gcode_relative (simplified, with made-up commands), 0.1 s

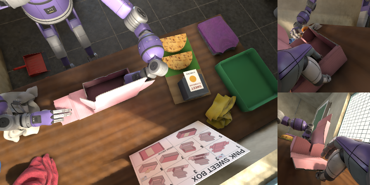R 536 -159 69, 8 70 -71, 45 61 65, 46, tips 15 16 124, 23 77 126, 7 77 125, -10 40 67. L 542 191 31, -1 -11 -99, 29 95 -11, 7, tips 17 -25 125, 23 -50 124, 6 -46 124, -10 -43 56. Base. Camera 776 39 843, -20 20 -96, 49 87 8

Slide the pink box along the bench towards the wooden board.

T1 G91 G1 X0.0 Y0.0 Z0.0 A0.0 B0.0 C0.0 S45.6
T2 G91 G1 X0.0 Y0.0 Z0.0 A0.0 B0.0 C0.0 S10.1
T2 M100 (thumb) 0.5 1.1 0.0
T2 M100 (index) 0.0 -1.7 0.8
T2 M100 (middle) 0.3 -1.7 0.1
